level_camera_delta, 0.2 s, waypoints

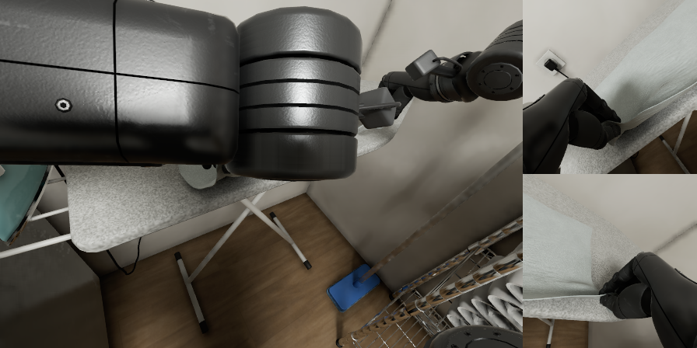R 275 231 423, -3 98 17, -18 -18 97, 0, tips 17 44 124, 22 51 126, 2 47 125, -13 47 122, -28 49 110. L -17 230 249, -8 98 19, 37 21 -90, 0, tips 15 -37 125, 21 -49 125, 4 -48 126, -12 -47 122, -28 -88 110. Camera 1177, 11 71 70, 99 -15 0

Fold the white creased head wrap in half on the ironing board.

R491474508480501497500t504538477i496474487m503490494l500501500 L495474509483496492500t505460478i497523488m502512493r500499500l500499500
